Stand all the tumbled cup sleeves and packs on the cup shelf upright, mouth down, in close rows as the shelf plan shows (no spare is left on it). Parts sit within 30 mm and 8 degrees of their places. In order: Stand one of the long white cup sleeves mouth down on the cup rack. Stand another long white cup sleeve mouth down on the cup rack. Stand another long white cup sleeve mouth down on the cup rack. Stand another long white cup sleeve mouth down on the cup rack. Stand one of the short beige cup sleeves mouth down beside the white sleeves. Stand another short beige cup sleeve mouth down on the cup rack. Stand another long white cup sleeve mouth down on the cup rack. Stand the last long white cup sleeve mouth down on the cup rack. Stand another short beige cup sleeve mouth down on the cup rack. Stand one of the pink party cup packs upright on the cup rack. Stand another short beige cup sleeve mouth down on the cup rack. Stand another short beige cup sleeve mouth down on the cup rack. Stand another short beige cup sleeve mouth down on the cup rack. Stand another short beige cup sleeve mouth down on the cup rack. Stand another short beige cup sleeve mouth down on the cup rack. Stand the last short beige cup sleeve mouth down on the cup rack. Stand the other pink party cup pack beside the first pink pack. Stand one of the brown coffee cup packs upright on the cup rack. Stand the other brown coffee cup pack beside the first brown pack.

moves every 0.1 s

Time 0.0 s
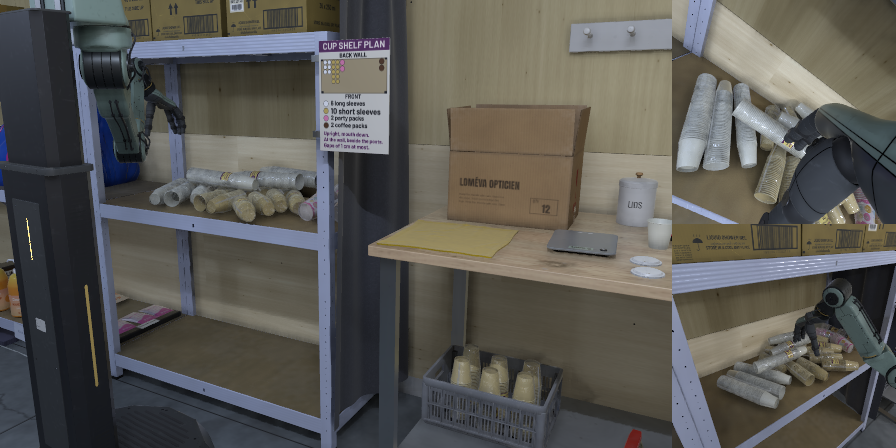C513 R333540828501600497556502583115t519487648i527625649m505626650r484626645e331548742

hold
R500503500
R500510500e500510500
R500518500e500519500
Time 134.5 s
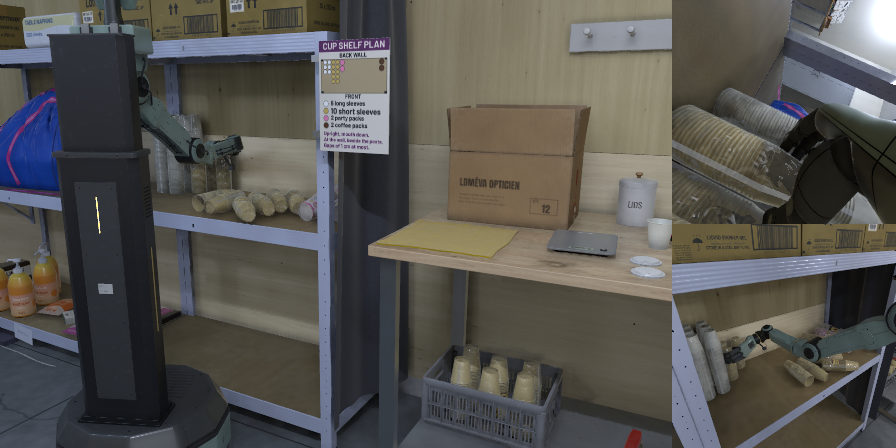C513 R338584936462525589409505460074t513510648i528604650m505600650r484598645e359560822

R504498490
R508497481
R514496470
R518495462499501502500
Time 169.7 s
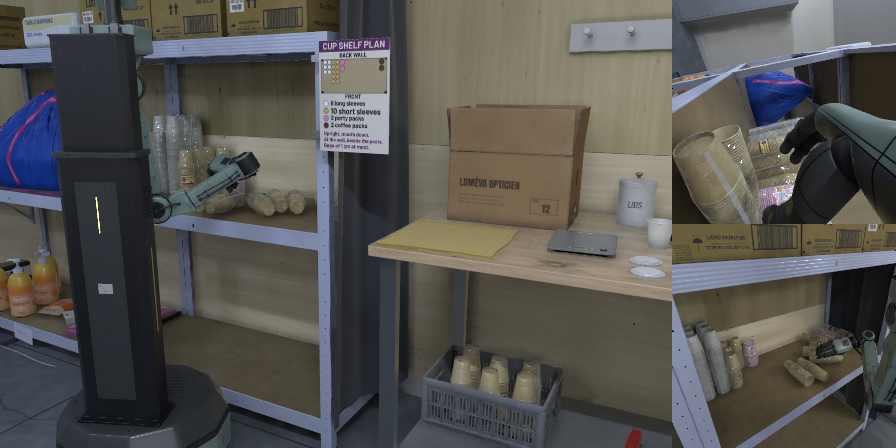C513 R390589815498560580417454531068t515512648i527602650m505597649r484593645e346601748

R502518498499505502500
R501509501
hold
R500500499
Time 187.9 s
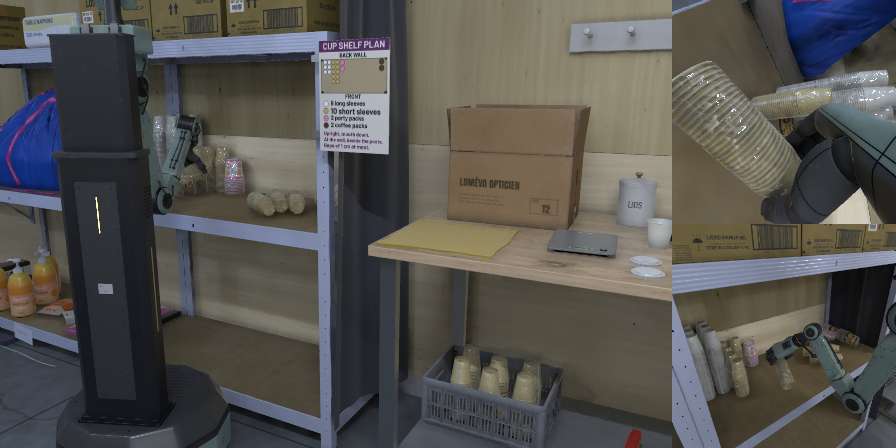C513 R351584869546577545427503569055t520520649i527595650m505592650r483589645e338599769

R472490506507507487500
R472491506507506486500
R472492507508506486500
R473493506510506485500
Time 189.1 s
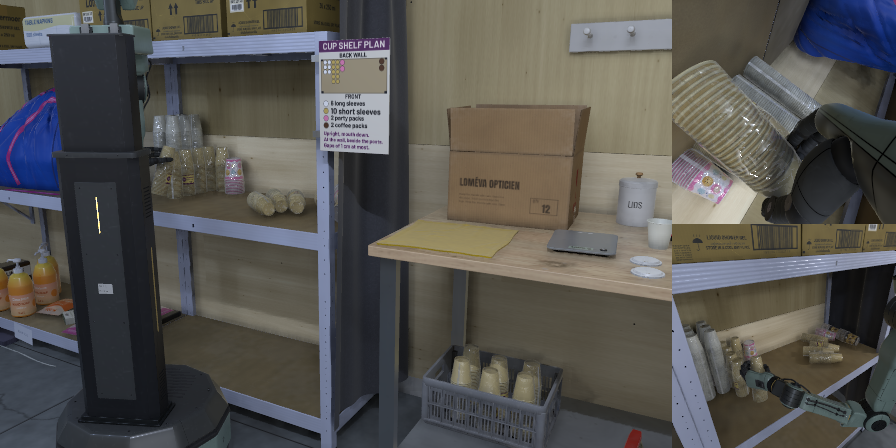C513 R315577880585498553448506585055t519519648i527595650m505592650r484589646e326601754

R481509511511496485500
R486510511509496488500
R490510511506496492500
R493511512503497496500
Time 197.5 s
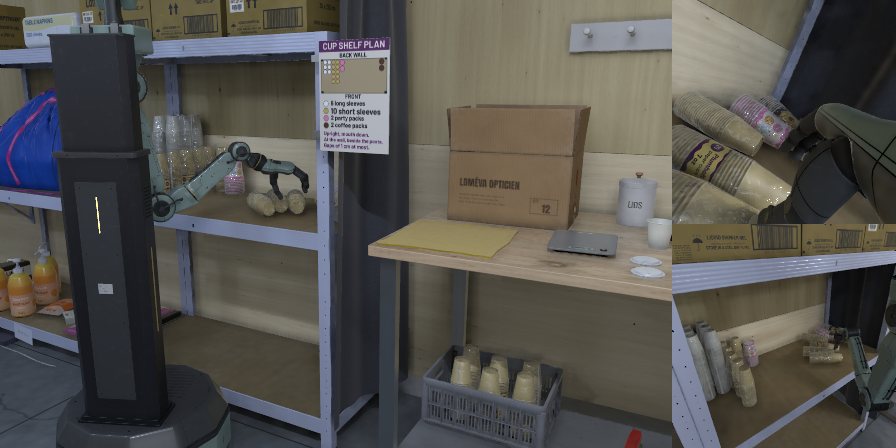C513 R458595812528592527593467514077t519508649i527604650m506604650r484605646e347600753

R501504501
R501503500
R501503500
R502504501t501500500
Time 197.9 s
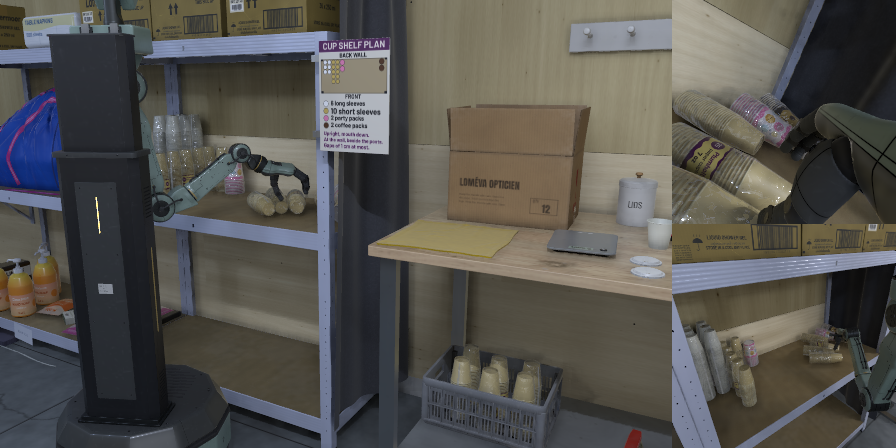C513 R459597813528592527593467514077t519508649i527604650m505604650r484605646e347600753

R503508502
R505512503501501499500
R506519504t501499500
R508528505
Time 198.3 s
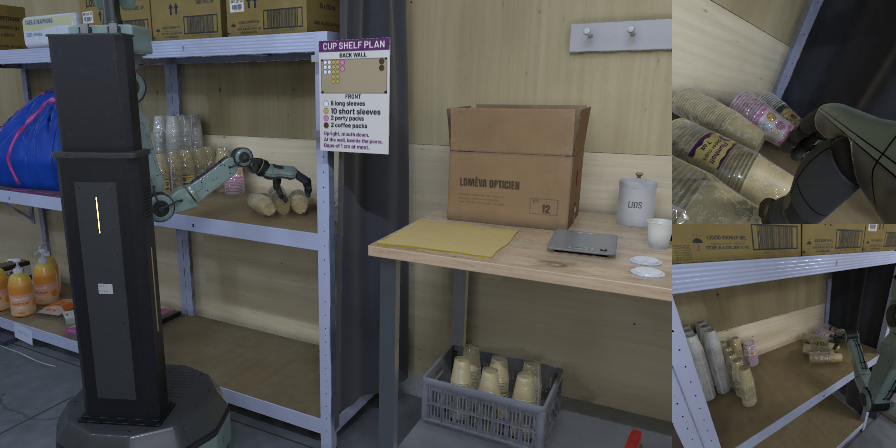C513 R461602814528592528593467514072t521513649i527604650m505604650r484605646e347600753

R507530505t498489500
R506516504t499497500
R502506501
Rt499501500
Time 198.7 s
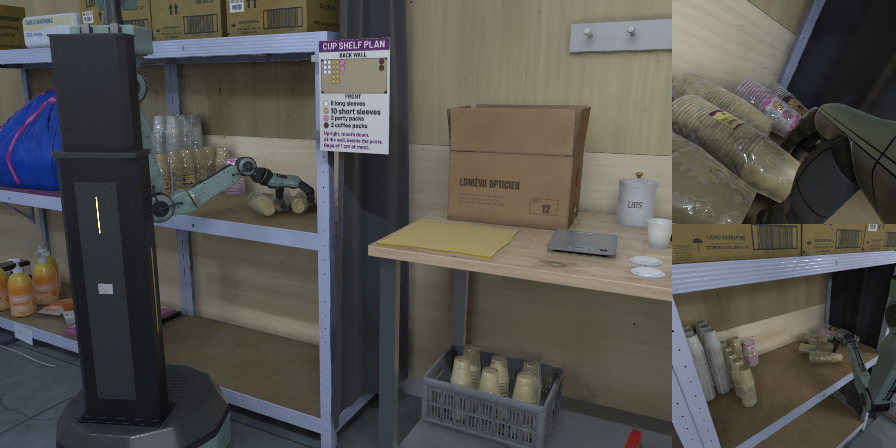C513 R463609815529592527593466513078t520507649i527604650m505604650r484605646e346600752

R499500500500500500500
R500500500
hold
hold
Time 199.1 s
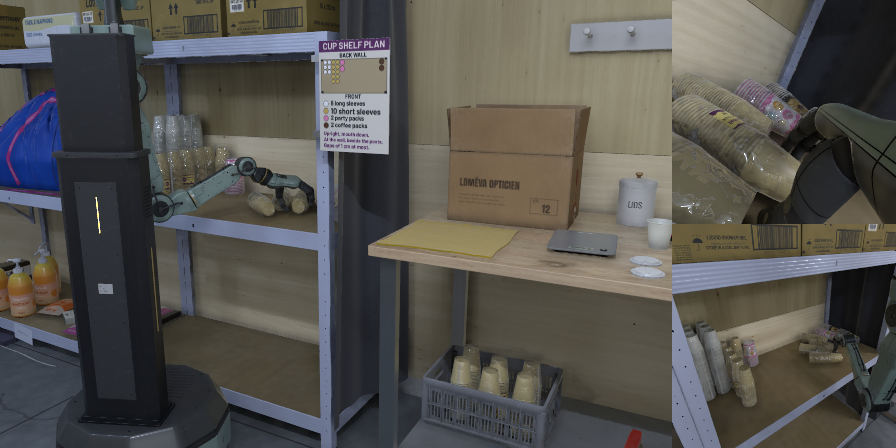C513 R463609815529592527593467514078t519508649i527604650m505604650r484605646e346600752

Rt500501500i500498500m500498500r500499500
Rt500505500i500495500m500495500r500496500
Ri500495500
Ri500495500m500495500r500496500
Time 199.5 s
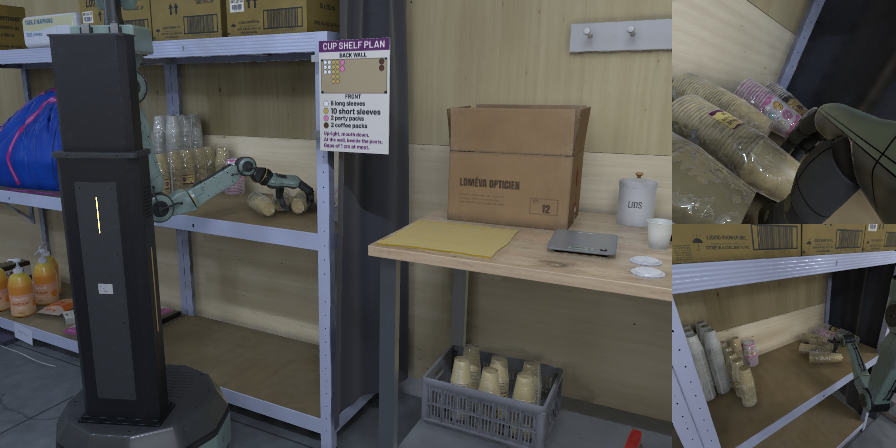C513 R463609815529592527593467513069t519512649i527600650m505600650r484602646e346600752

Rt500504500i500495500m500495500r500495500
Rt500504500i500495500m500495500r500495500
Rt500504500i500495500m500495500r500495500
Rt500504500i500495500m500495500r500495500
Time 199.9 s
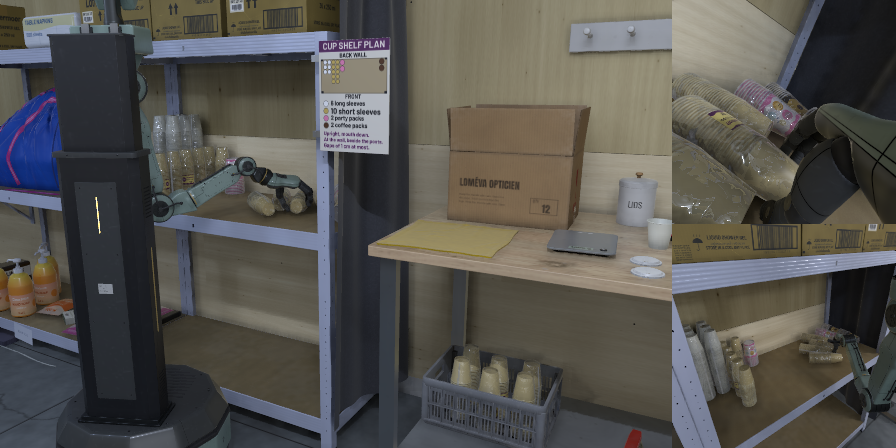C513 R463609815529592527593467513060t519516649i527595650m506594650r484596646e346600752

Rt500504500i500501500m500495500r500495500
Rt500499500m500495500r500495500
Rm500495500r500495500
Rm500495500r500494500
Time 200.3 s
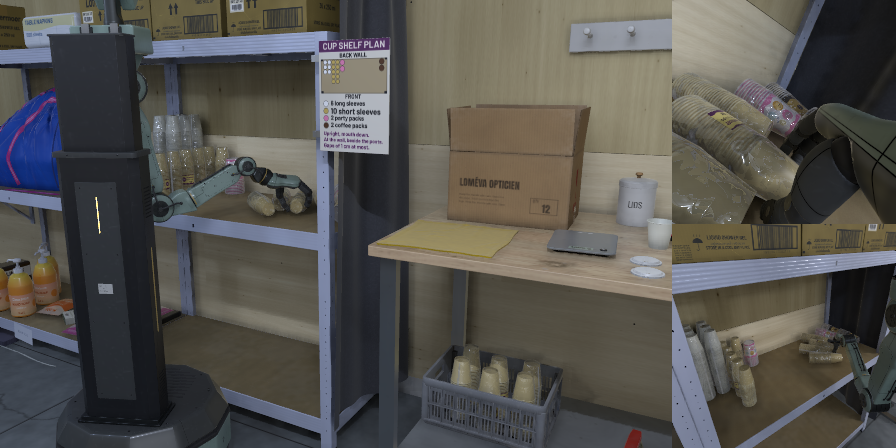C513 R463609815529592527593467513058t519516649i527596650m506588650r484590646e346600752

Rm500495500r500494500
Rt500502500i500499500m499500500r500498500
Rt501517498i500491499m500497499
Rt502533494i500483498m500493498
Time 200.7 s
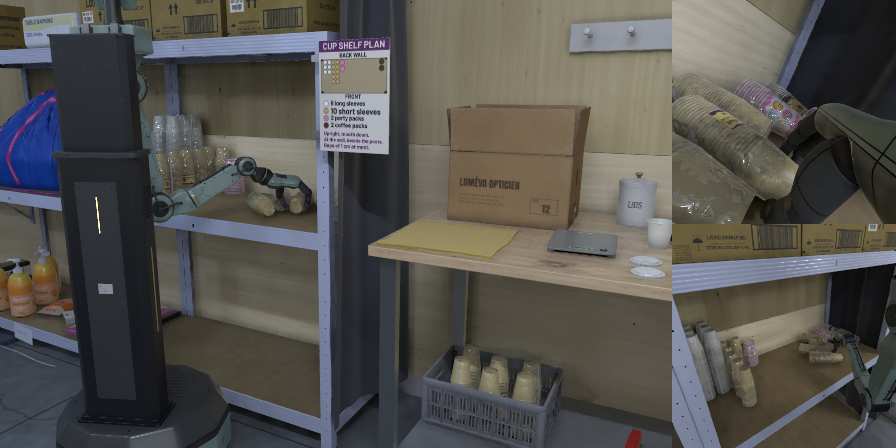C513 R463609815529592527593467513053t520518649i527594650m505587650r484587646e346600752

Rt503541489i500478496m501488496
Rt503538490i500478496
Rt503539489i500474495m501484495r500498500
Rm500483495r500497500
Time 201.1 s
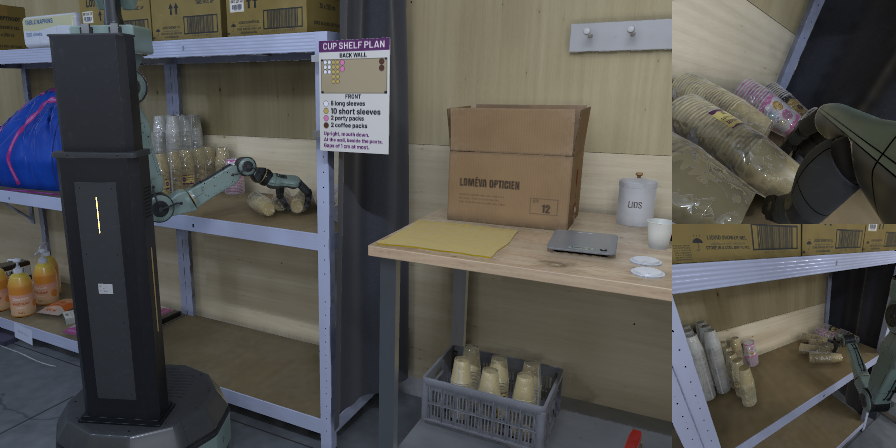C513 R463609815529592527593467513050t519521648i528594650m506587650r484586646e346600752

hold
Ri499475495
R500498500
R498488499
R497477499
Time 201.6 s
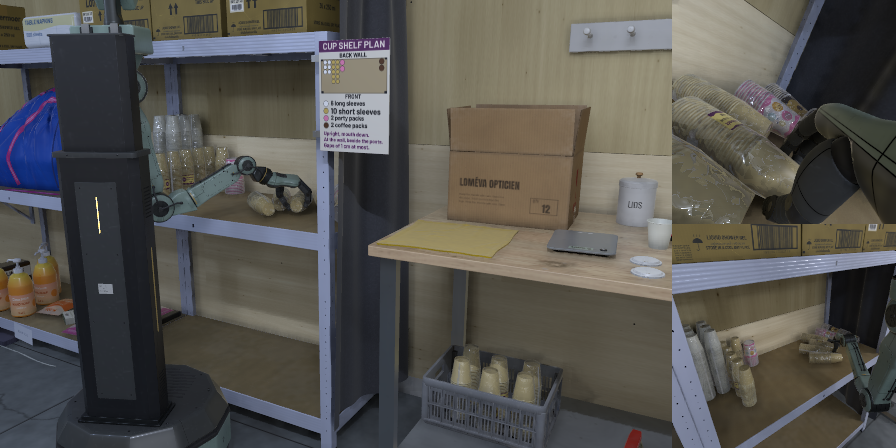C513 R463607815529592527593467513050t519521649i527593650m505586650r484584646e346600752

R495466503500497498500
R492460509500492495500
R489464513499489494500
R488473515499488494500
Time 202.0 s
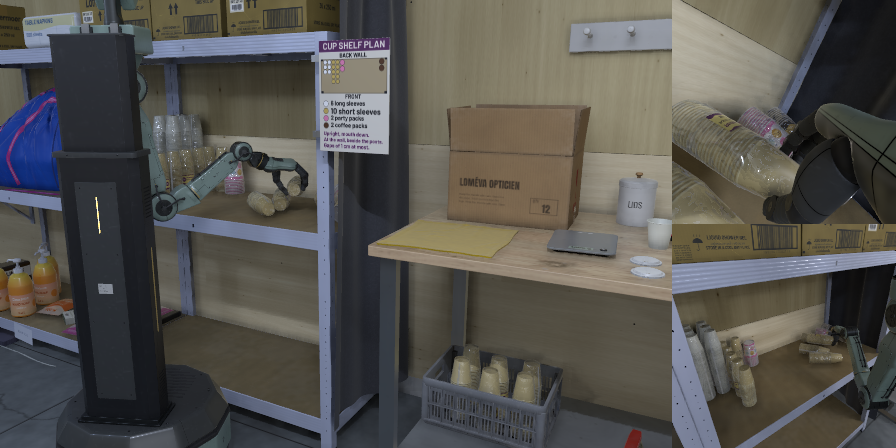C513 R459591818532590529589461523050t518521649i527593650m505586650r484584646e349600754

R493485510500492496500
R498495503
Rt506540489
R500500500501500500500
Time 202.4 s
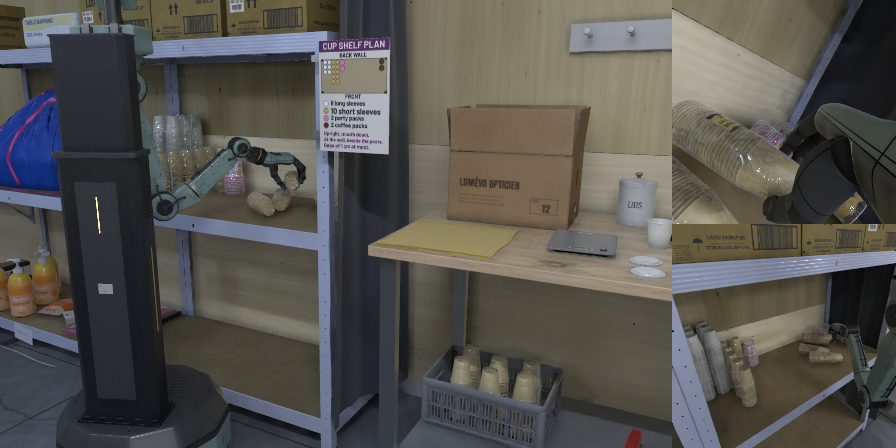C513 R457587821533589531586458529050t518521649i527593650m505586650r484584646e349600754

hold
R498498502501499499500
R491489510501496498500
R483481520501493496500
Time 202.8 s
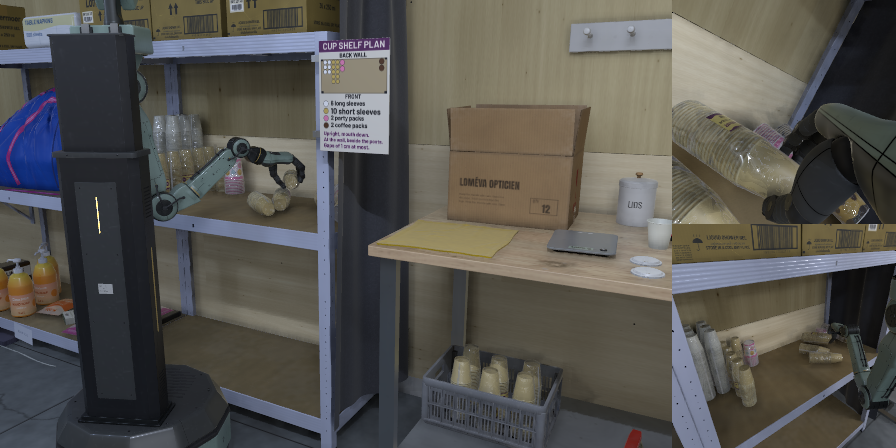C513 R455585823533588533584456531050t519521649i527593650m505586650r484584646e349600754

R474478529499486493500
R468479534497480490500
R467482535496478487500
R467485535496476486500
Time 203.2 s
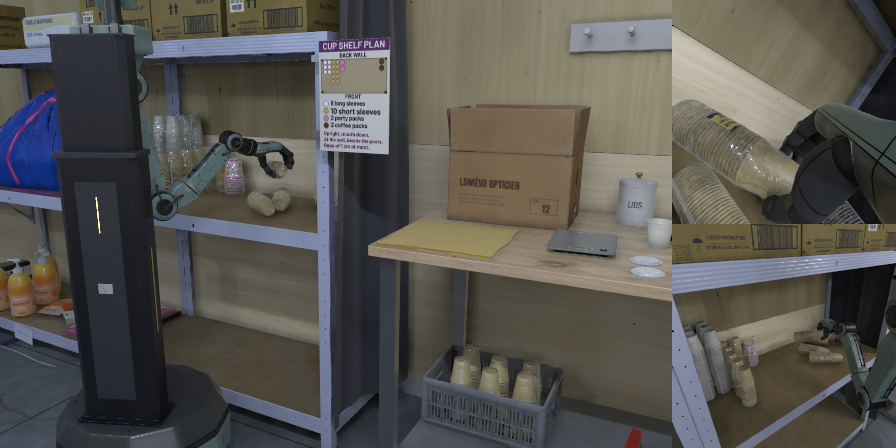C513 R442576837537585538565447554050t519521649i527593650m505586650r484584646e347600755

R466487534495476486500
R467489532495476486500
R467491531496476486500
R467492531496476485500
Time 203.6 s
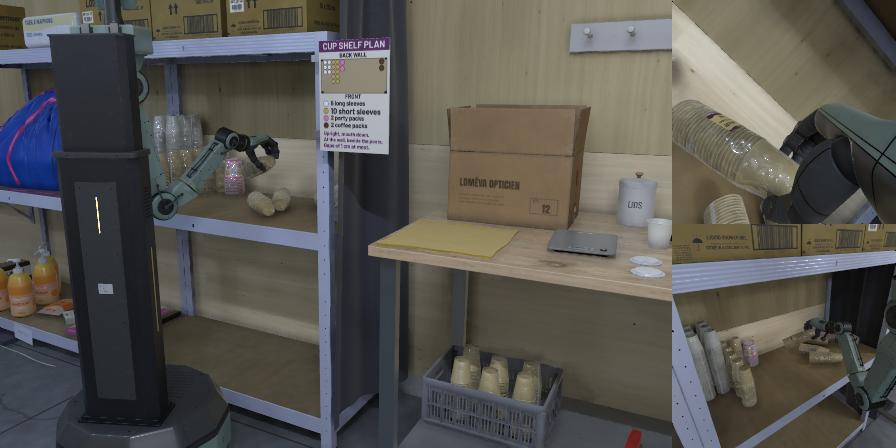C513 R426572852541579546529442576050t519521649i527593650m505586650r484584646e347600757

R467492531497477485500
R468493532497477485500
R468495532498476484500
R468496531498476484500
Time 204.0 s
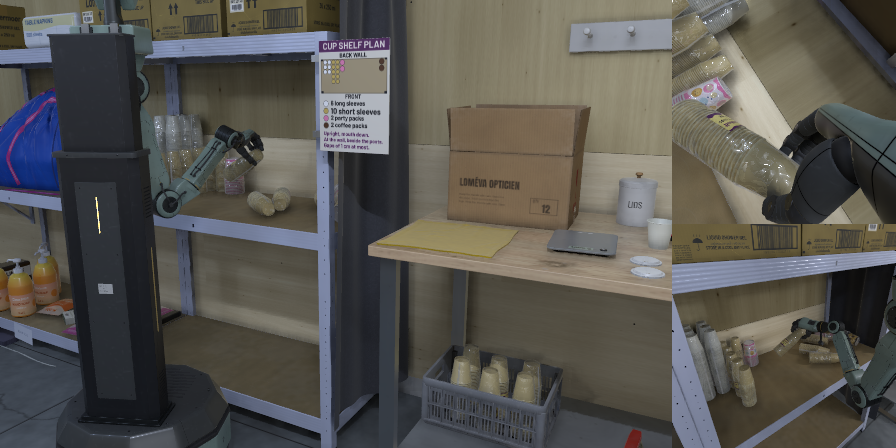C513 R410569865542572556486444582050t519521649i527593650m505586650r484584646e349599761

R468496530499477484500
R468496530499477484500
R468496530500477484500
R468497529501477484500
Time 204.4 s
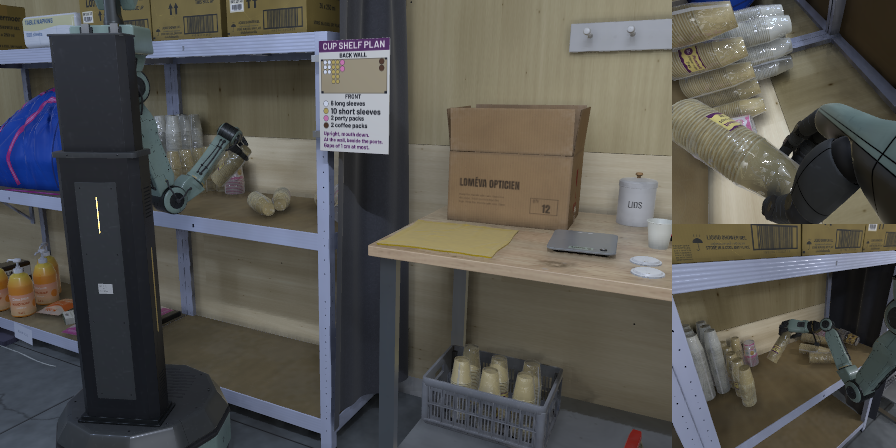C513 R396567878538562569446455571050t519521649i527593650m505586650r484584646e353597768

R468498529501477484500
R469498529501477484500
R470498529502477484500
R471499529503477484500
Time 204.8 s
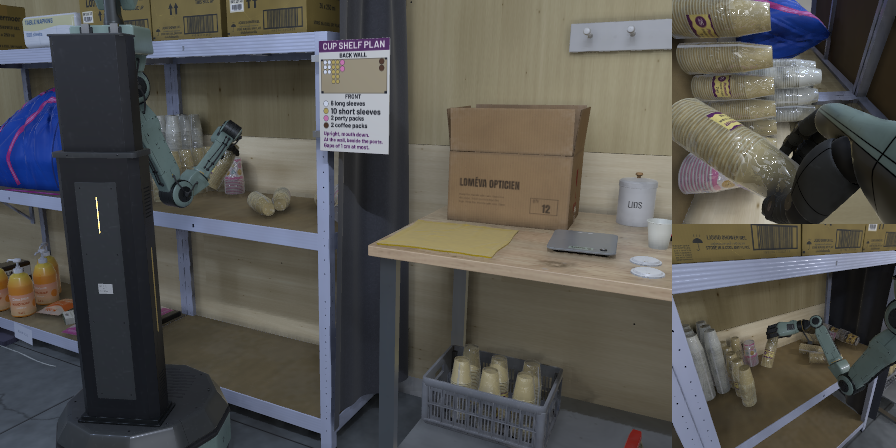C513 R381567891526552581415472545050t519521649i527593650m505586650r484584646e357593779

R471500529503477484500
R472501530503477484500
R472502531504477484500
R472502531505477485500
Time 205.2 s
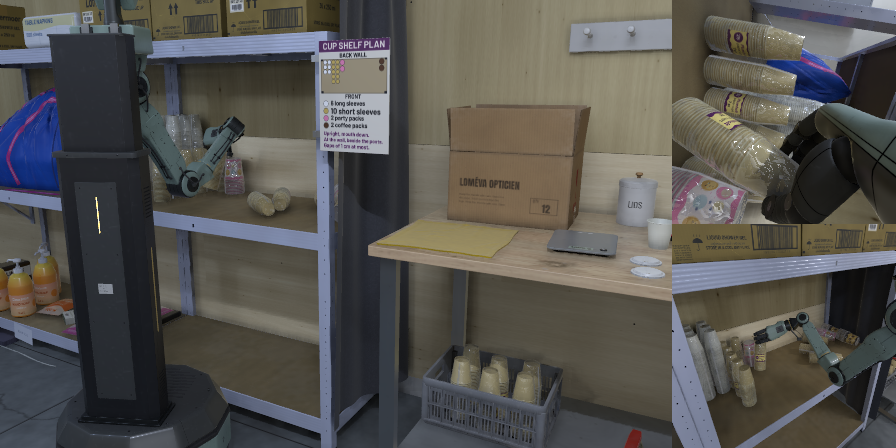C513 R370568902511544589402492516050t520521649i527593650m505586650r484584646e360586792

R474503529505478486500
R477505528504481487500
R480508527504484488500
R482509526504486490500
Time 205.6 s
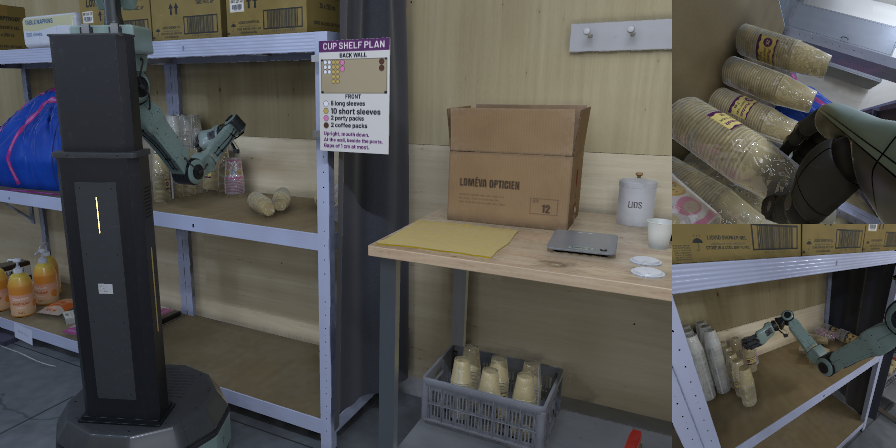C513 R358571917489536593403515482050t520521649i527593650m505586650r484584646e361576805

R487510522502491494500
R492509516501496497500
R497505508
R499501502
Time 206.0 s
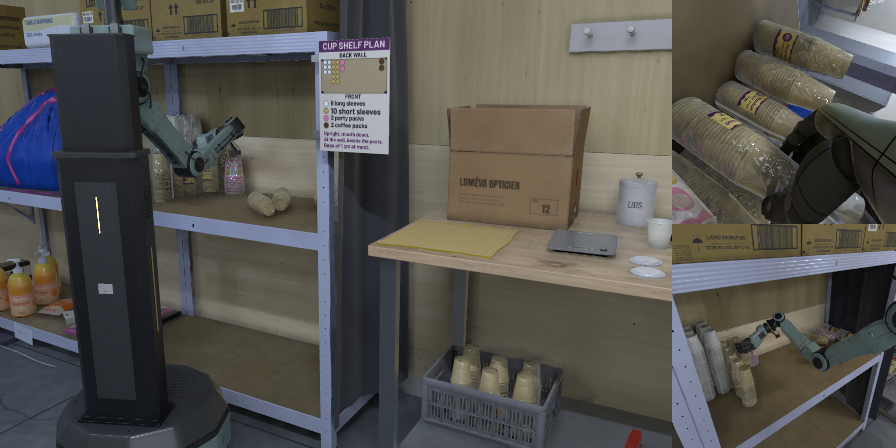C513 R354574924482534592406522474050t520521649i527593650m505586650r484584646e361571811

hold
hold
hold
R501502501
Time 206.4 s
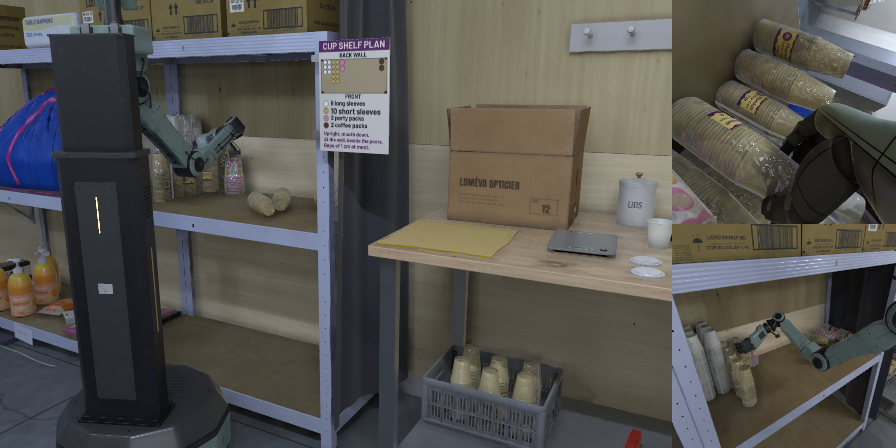C513 R354575924482534592406522474050t520521649i527593650m505586650r484584646e360572811

R501504503t503540488m501485495
R500504504
R500503503
R500503502
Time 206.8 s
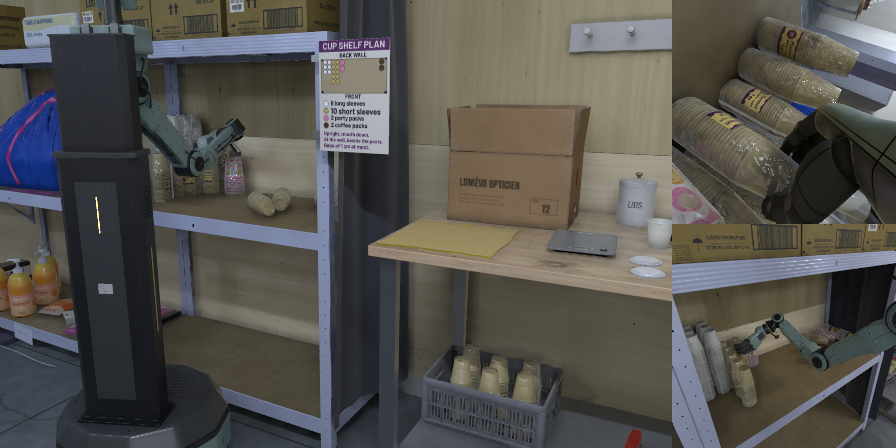C513 R354577926482534592406522474050t520521649i527593650m505586650r484584646e360571812

R500503501
R500504500
R500504500
R500504500
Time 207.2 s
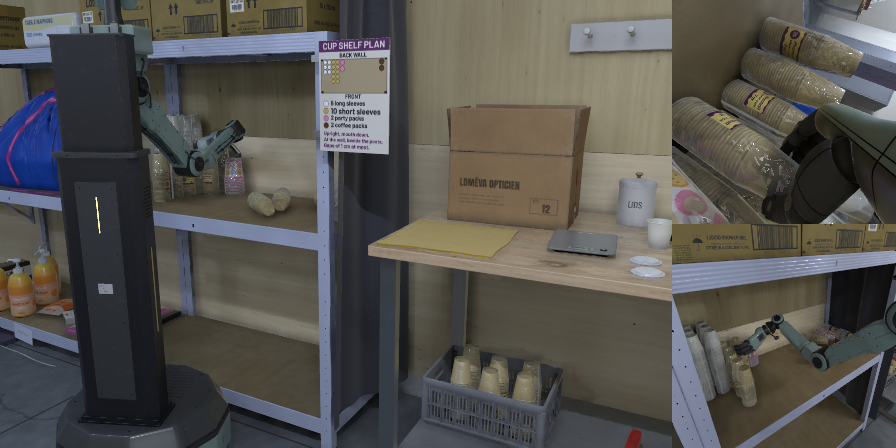C513 R354578926482534592406522474050t520521649i527593650m505586650r484584646e360571811

R500500500
R500499500500500500500
hold
hold
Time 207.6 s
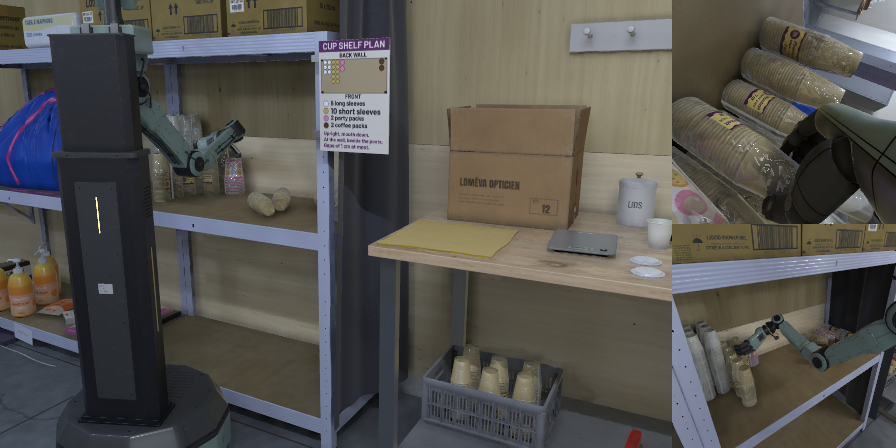C513 R354578926482534592406522474050t519521649i527593650m505586650r484584646e360571811

hold
R500500500
Rt502534492i499481497m501489497r500503500
Rt495485499i500512500m500511500r500509500
Rt494482499i500516500
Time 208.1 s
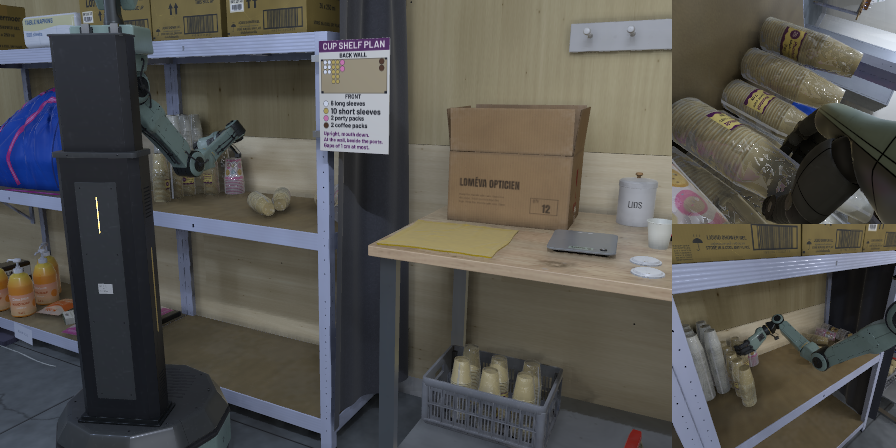C513 R354578926482534592406522474056t518518648i527597650m505590650r484589646e360571811

Rt494480499i500516500m500510499
Rt497490499i500508499m500507499
Rt499500500i500497500m500501500
Rt501508500i500493500m500498500
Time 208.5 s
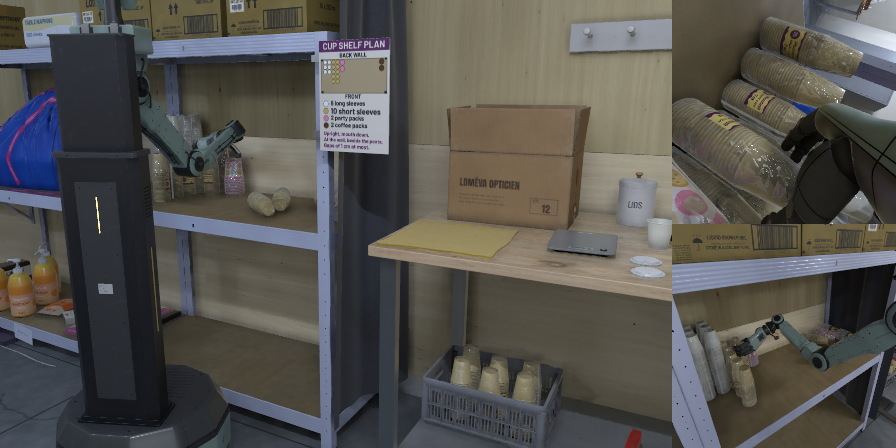C513 R354578926482534592406522474079t513504648i527607650m505598649r484593646e360571811

Rt501508501m500497501
Rt501507500
hold
Rt500502500
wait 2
